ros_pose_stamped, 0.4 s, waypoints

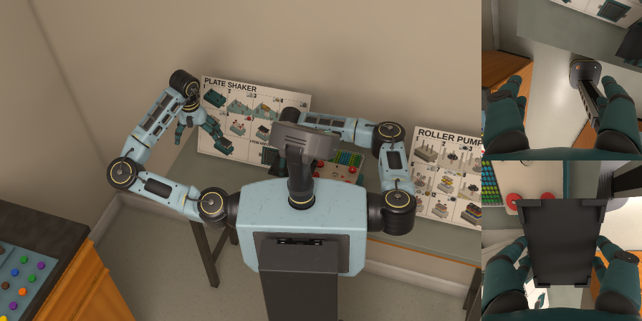R 434 67 141, 1 0 -100, -96 27 -1, 96, tips 19 -56 131, 19 56 132, -19 56 132, -19 -56 131. L 379 348 344, 0 0 -100, 0 -100 0, 112, tips 19 66 131, 19 -66 131, -19 -66 131, -19 66 131. Base. Camera -830 -96 1638, 64 17 -75, 12 -99 -12
right_pose: {position: {x: 0.4341, y: 0.0667, z: 0.1412}, orientation: {x: -0.603, y: 0.798, z: 0.000, w: 0.004}}
right_gripper: {position: 0.0957}
right_thumb: {thumb_x: 0.0187, thumb_y: -0.0555, thumb_z: 0.1315}
right_index: {index_x: 0.0186, index_y: 0.0564, index_z: 0.1316}
right_middle: {middle_x: -0.0186, middle_y: 0.0564, middle_z: 0.1315}
right_ring: {ring_x: -0.0186, ring_y: -0.0555, ring_z: 0.1315}
left_pose: {position: {x: 0.3790, y: 0.3476, z: 0.3443}, orientation: {x: 1.000, y: 0.000, z: -0.001, w: 0.001}}
left_gripper: {position: 0.1117}
left_thumb: {thumb_x: 0.0186, thumb_y: 0.0661, thumb_z: 0.1310}
left_index: {index_x: 0.0186, index_y: -0.0661, index_z: 0.1310}
left_middle: {middle_x: -0.0186, middle_y: -0.0661, middle_z: 0.1310}
left_ring: {ring_x: -0.0186, ring_y: 0.0661, ring_z: 0.1310}
base: {forward: 0.0000, left: 0.0000, turn_left: 0.000}

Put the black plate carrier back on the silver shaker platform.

right_pose: {position: {x: 0.4455, y: -0.0464, z: 0.1336}, orientation: {x: -0.607, y: 0.795, z: 0.001, w: -0.003}}
right_gripper: {position: 0.0807}
right_thumb: {thumb_x: 0.0187, thumb_y: -0.0323, thumb_z: 0.1333}
right_index: {index_x: 0.0186, index_y: 0.0187, index_z: 0.1319}
right_middle: {middle_x: -0.0186, middle_y: 0.0199, middle_z: 0.1320}
right_ring: {ring_x: -0.0186, ring_y: -0.0181, ring_z: 0.1309}
left_pose: {position: {x: 0.3790, y: 0.3470, z: 0.3445}, orientation: {x: 1.000, y: 0.000, z: -0.001, w: 0.001}}
base: {forward: 0.0000, left: -0.0002, turn_left: 0.000}
